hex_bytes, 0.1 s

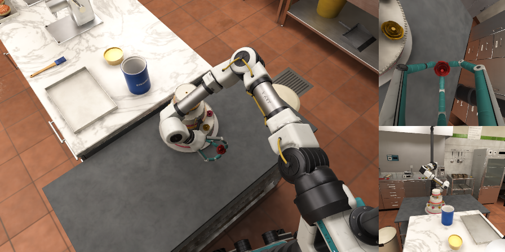R 100 1165 571, 65 75 10, 50 -33 -80, 39, tips 0 -25 199, 22 13 199, -22 13 199. Base. Camera 1258, -3 86 51, 100 3 0

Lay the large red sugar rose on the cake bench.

78F7D786E7F48117FFDE1800800800800800800800800800800800800
